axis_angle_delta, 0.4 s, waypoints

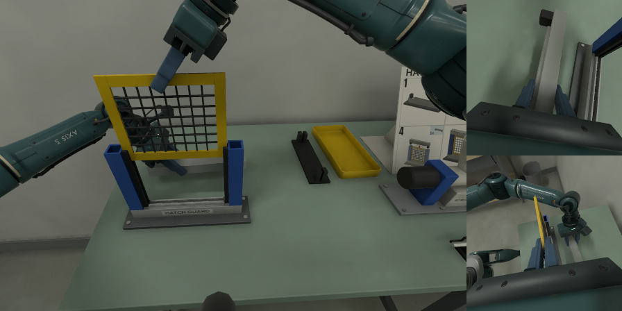R 464 89 338, 0 61 -79, 100 0 0, 5. L 576 109 62, 5 -58 -81, -100 -6 -1, 38. Base. Camera 114 -5 478, 76 -4 -64, -6 -100 0

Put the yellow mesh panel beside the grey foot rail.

right position: 0.1 0.0 -7.4; rotation: 0.42 0.85 -0.32 0.1; gripper: 0.0
left position: 0.0 0.0 0.1; rotation: -0.96 -0.29 -0.06 0.3; gripper: 2.8
base: 0.0 0.0 0.0
